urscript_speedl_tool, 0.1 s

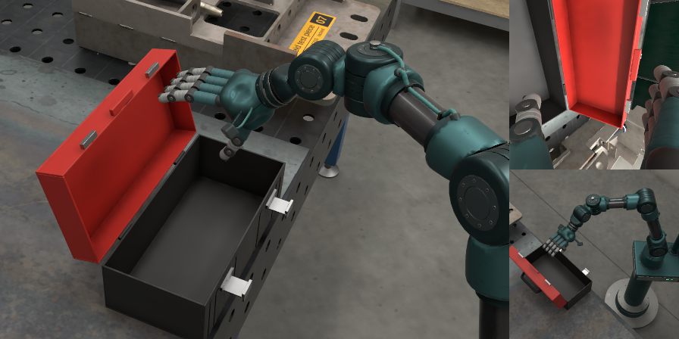R -22 771 932, -69 67 27, -62 -74 25, 126, tips 0 -76 144, 35 75 147, 12 74 147, -12 74 147, -35 74 147. Camera 1120, 6 69 73, 100 -9 0

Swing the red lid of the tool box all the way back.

halt
